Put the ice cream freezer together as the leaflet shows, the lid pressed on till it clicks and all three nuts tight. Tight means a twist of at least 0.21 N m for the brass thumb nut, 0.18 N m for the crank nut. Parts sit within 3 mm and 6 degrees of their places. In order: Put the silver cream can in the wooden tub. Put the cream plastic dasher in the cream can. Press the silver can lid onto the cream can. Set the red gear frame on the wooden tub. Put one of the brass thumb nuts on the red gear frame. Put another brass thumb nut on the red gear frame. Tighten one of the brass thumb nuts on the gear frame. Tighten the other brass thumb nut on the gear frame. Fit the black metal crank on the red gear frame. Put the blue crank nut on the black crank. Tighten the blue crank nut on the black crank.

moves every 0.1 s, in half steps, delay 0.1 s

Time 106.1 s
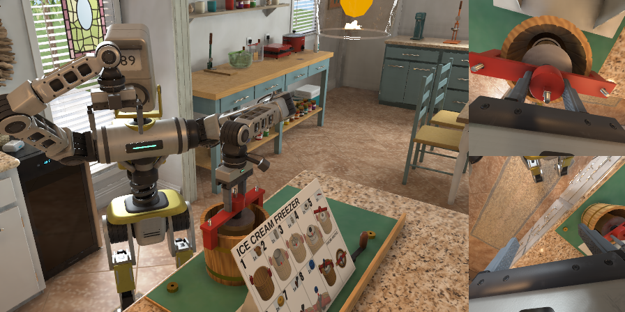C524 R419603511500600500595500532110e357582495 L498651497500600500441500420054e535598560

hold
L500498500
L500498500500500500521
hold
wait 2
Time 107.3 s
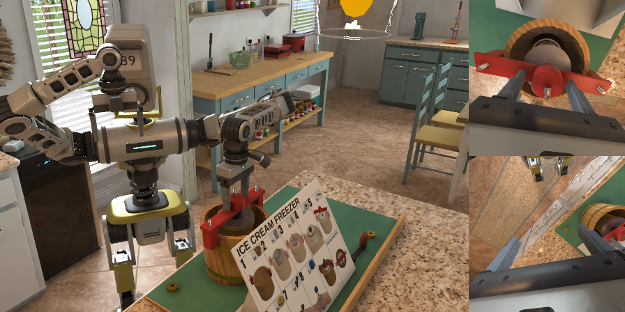C524 R419605510500600500594500534107e357583494 L499649497500600500441500420075e534597560

R519542473500486500500e496504498 L529448509500498500500
R519540473500486500496e499504499 L538464519500498497495e501484531
R519540473500488500500 L549480531500496497500
R517540471500488500497 L556492542499496499497
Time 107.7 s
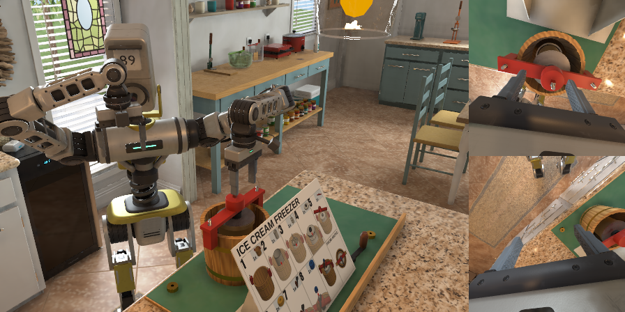C524 R423613505500600500591500542096e356583494 L504637498500600500441500419074e534593565

R520542471500486500500 L561502548499496499500
R522542470500486500496 L562504549500494497500
R520540471499486499500e509518486 L562502549500494497500
R517540471499488499496 L561500550500496497495
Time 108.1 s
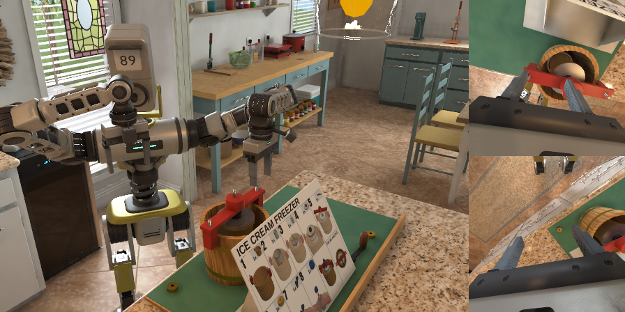C524 R428623498499600500585500552089e359589490 L518636509502600499445500417067e539596577

R517540471500488500500 L565502552500496497500
R517542468500486500496 L568504552500494497500
R517540468500486500500 L567508548500494497500e516544545
R517540471500488500496 L566512541499496496497
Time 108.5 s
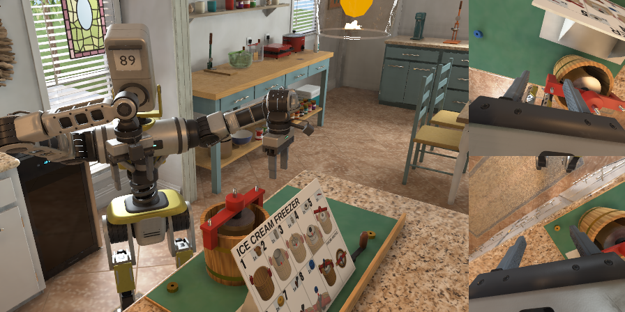C524 R432632491500600500579500561081e362593486 L533636520504600498448500415062e543604589

R519540473499488499500 L567518534499496496500
R519540473499486499496 L569522527499494496500
R519540473500486500500 L570528521498494494500
R519542473500486500496 L570532518498496494500
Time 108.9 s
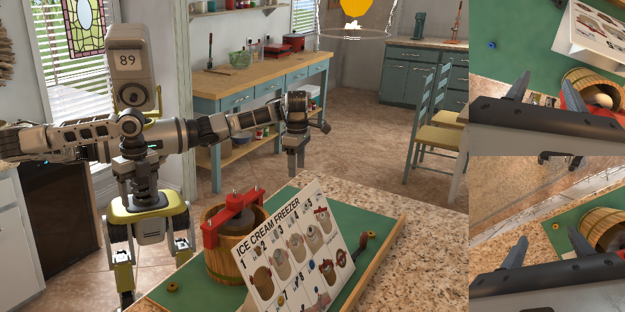C524 R435640486500600500574500567073e365599483 L545639527506600497450501413059e545612596

R519544473500488500500 L571534517498496494500
R518542476500488500500e516516494 L571536514496496493503
R518542478500488500500 L570536516498496491500
R519544483497488500495 L571536517499494493494
